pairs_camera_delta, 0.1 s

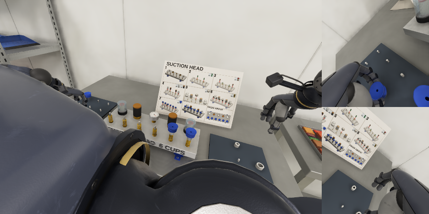R 359 54 482, -8 83 55, 32 -50 80, 52, tips 15 13 124, 24 80 126, 6 80 126, -10 40 66, -21 39 60. L -418 7 739, -8 83 55, -48 45 -75, 29, tips 15 -23 124, 24 -68 125, 6 -67 125, -10 -40 63, -21 -40 57. Base. Camera 489, 8 -83 -55

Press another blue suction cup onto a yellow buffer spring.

R: position x=+0 y=+0 z=+0 thumb thumb_x=+0 thumb_y=+0 thumb_z=+0 index index_x=+0 index_y=+0 index_z=+0 middle middle_x=+0 middle_y=+0 middle_z=+0 little little_x=+0 little_y=+0 little_z=-1 | L: position x=+2 y=-12 z=-9 grip=-15 thumb thumb_x=+1 thumb_y=-21 thumb_z=-6 index index_x=-1 index_y=+11 index_z=-3 middle middle_x=+0 middle_y=+11 middle_z=-4 ring ring_x=+0 ring_y=+0 ring_z=-2 little little_x=+0 little_y=+0 little_z=-2 | base forward=+0 left=+0 turn_left=+0.0
